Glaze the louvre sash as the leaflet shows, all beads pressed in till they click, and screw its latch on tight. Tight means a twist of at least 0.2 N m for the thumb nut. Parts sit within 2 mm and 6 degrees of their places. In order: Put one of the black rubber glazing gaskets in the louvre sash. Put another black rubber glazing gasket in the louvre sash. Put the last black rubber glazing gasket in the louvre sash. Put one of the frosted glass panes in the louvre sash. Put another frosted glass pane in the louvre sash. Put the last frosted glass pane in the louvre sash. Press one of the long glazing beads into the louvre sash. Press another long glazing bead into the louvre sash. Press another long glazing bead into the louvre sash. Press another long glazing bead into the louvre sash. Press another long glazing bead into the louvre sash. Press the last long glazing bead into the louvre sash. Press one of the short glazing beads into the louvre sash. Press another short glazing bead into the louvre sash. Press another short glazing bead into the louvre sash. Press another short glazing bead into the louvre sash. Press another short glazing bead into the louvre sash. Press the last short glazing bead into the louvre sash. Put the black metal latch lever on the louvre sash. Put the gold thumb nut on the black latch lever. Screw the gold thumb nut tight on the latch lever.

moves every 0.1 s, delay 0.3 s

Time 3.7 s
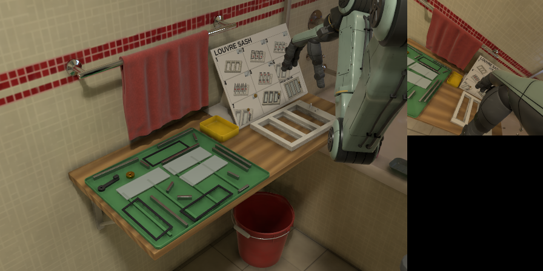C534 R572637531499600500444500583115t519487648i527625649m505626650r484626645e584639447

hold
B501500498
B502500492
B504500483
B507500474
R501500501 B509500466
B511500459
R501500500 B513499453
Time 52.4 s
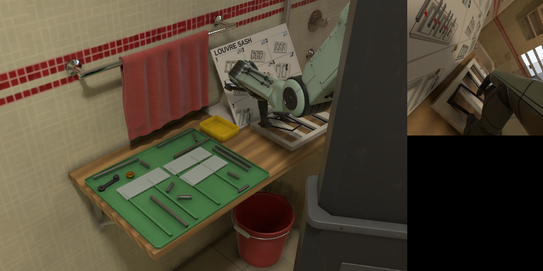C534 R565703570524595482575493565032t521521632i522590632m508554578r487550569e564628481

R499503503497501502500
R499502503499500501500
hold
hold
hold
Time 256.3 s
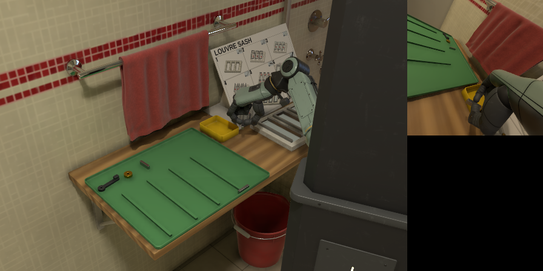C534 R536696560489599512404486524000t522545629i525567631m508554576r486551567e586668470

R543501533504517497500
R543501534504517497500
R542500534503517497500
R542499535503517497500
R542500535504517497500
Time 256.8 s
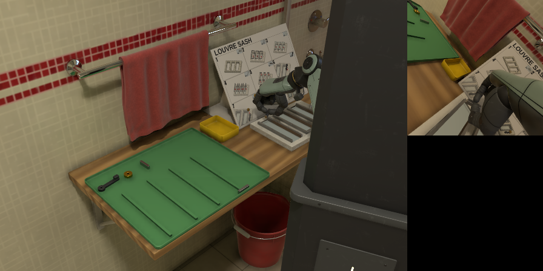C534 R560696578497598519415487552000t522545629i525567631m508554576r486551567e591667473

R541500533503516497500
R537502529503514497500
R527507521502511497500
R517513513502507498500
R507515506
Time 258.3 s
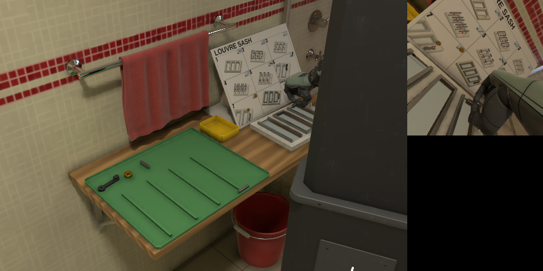C534 R588703606510596525442485580000t522545629i525567631m508554576r486551567e596661485

R498504498496500506500
R500504501492500510500
R502505502490500512500
R502505502490500512500
R501504502494500507500
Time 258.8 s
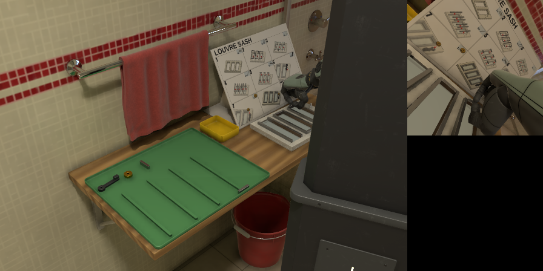C534 R586705607506597524442484580000t522545629i525567631m508554576r486551567e597660487

R500504501
R499506500
R499508500
hold
R499506500
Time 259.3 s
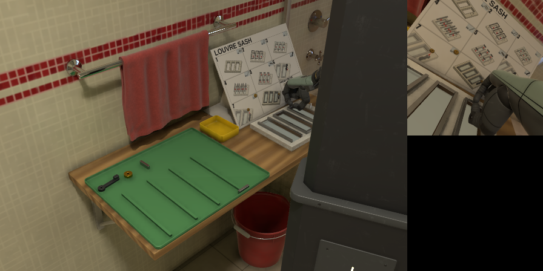C534 R586708607491599511444486582000t522545629i525567631m508554576r486551567e600656494

R499504500
R499502500
R499501500
R499499500
R499498500
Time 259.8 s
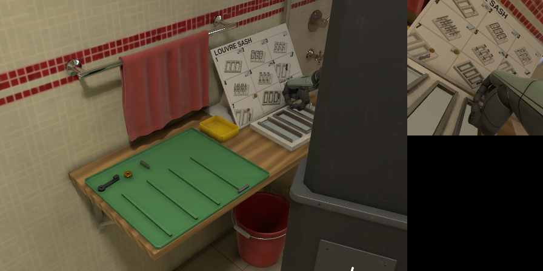C534 R586708607491599511445486582000t522544628i525566631m508554576r486551567e600656494

R499495501
R499490501
R500486500
R500489500
hold
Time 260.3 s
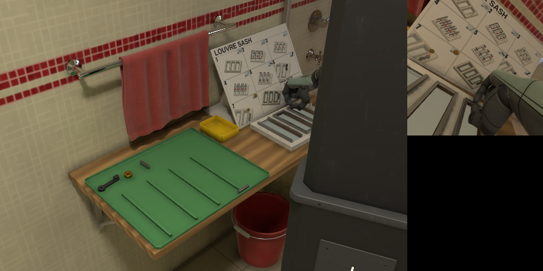C534 R586707607491599511444486582000t522544629i525566631m508554576r486551567e600656494

hold
R498488498500499500500
R492478494500497500500t500501499i500501500m500500502r500499503
R480484482500492500500t500497500i499505501m500500505r500497507
R469495470499487500500t500495501i499507501m500497509r500498507
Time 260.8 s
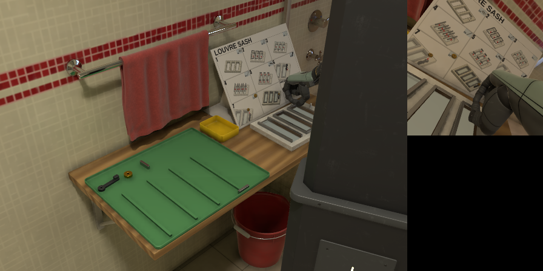C534 R586703607491599511444486582000t523548628i525563629m508554576r486551567e600656494

R465500465499484500500t500495501i499506501m500499510r500499507
R463500464499483500500r500500506
R463500464499484500500m499501504
R463500464499484501500
R462501464499484501500m500500501
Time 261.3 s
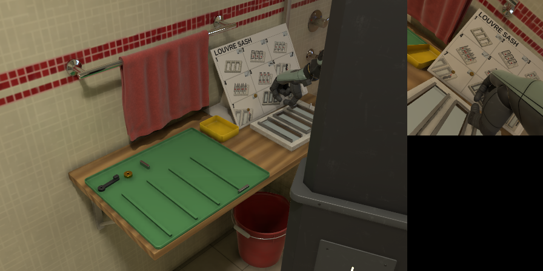C534 R572697594490599509429486569000t522543628i524570630m508552587r486549577e597659489

R461501465499484500500
R460501465500484500500
R460500464500483501500
R461500464499483501500
R462501465499484500500
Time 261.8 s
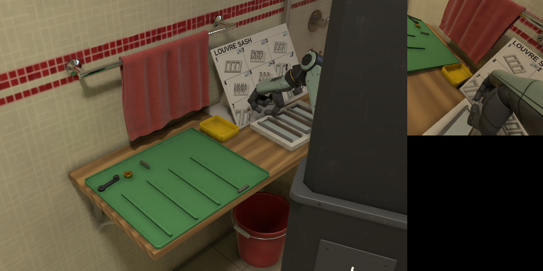C534 R551697575488599506412487545001t522542628i524571630m508552589r486549580e591664480

R461500468499484500500
R459500470499484500500
R457500471499484501500
R455499473499484501500
R453499476500485500500
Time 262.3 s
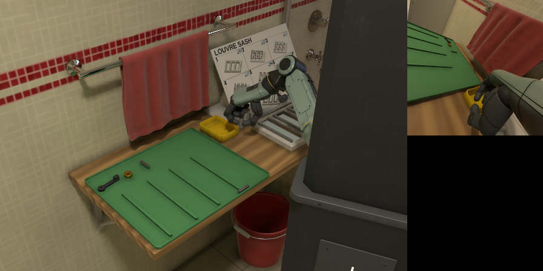C534 R529697556487599502402487516001t522542628i524571630m508552589r486549580e585666474

R451499478500485500500
R451499480499485501500
R452499482499485501500
R452500482500486501500
R452501482500486501500
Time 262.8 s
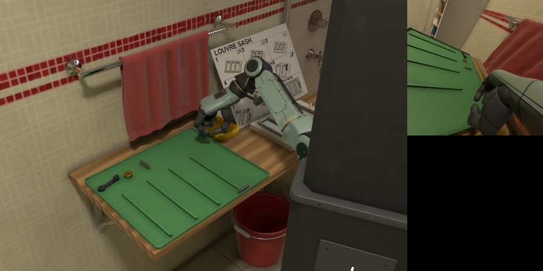C534 R504697542488599498402488487001t522542628i524571630m508552589r486549580e575664476

R453500482500486501500
R453500482500485501500
R452500483501485501500
R452500483501486501500
R455501483500487500500
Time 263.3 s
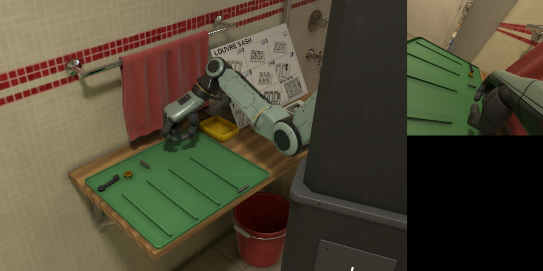C534 R477697532489599494409488460001t522542628i524571630m508552589r486549580e561657483

R461503484500488500500
R474510489500492501500
R487518495500496501500
R496518499
R500513501
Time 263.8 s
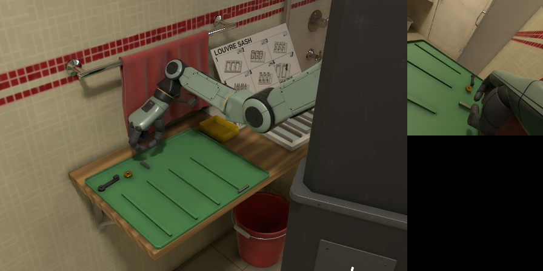C534 R454699523491599492422488438001t522542628i524571630m508552589r486549580e541643489

hold
hold
R500500500
hold
hold
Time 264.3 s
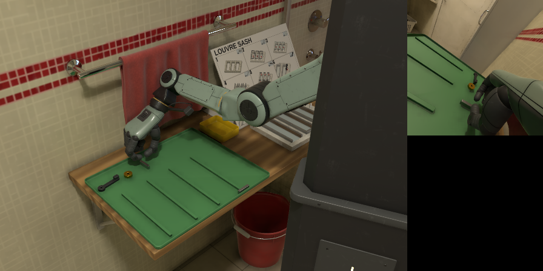C534 R452706523491599492423488437001t522542628i524571630m508552589r486549580e537639491

hold
hold
hold
hold
hold
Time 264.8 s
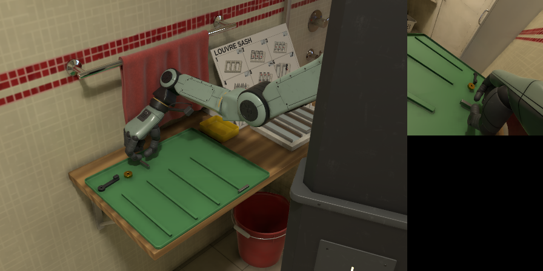C534 R452706523491599492423488437001t522542628i524571630m508552589r486549580e538639491

hold
hold
hold
R502506496
R504512493500500501500
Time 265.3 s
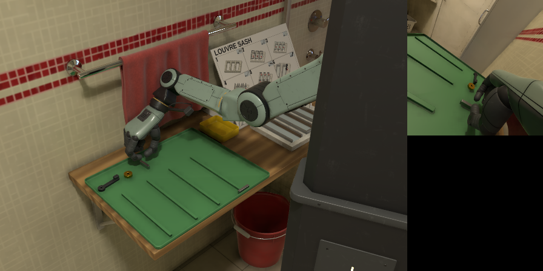C534 R452706523491599492423488437001t522542628i524571630m508552589r486549580e538639491

R503513494
R500509498
R499506500
hold
hold
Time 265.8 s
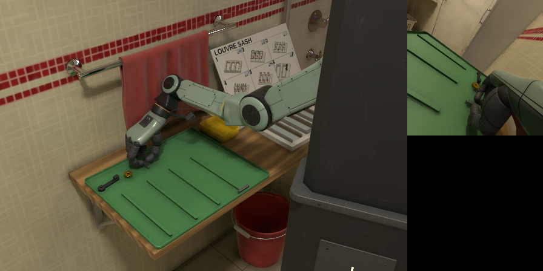C534 R453710521490599492423487437001t522542628i524571630m508552589r486549580e539641489

hold
hold
hold
hold
hold
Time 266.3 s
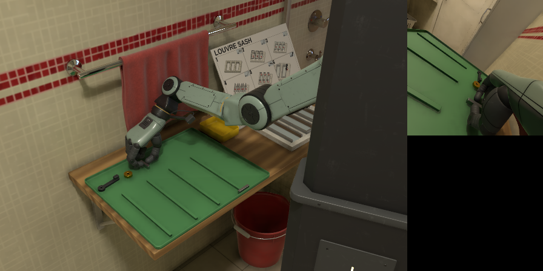C534 R452711521490599492423487437001t522542628i524571630m508552589r486549580e538641489

hold
Rt500501500i500499500
Rt500504500i500496500
Rt500505500i501495500
Ri501495500
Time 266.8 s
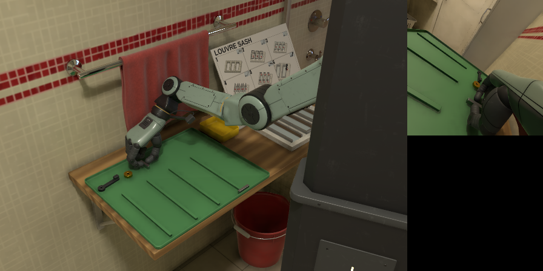C534 R452711521490599492423487437001t522542628i524571630m508552589r486549580e538641489

Rt500499500i500499500
Rt500502498i500498498m500500499r500500498
Rt501504497i501496497m500500496r500500496
R500498499
R500495499t501505498m500500496r500500497
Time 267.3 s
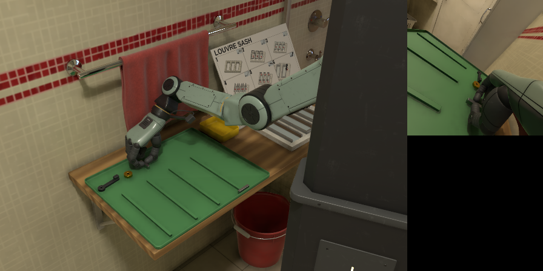C534 R452711521490599492423487437000t522544629i525567631m508552589r486549580e538641489

R500492500m500500496r500500497
R500490500m500500496r500500497
R501482501i500495498m500500496r500501497
R503473502500501500500m500500496r500501497
R512475506501505500500
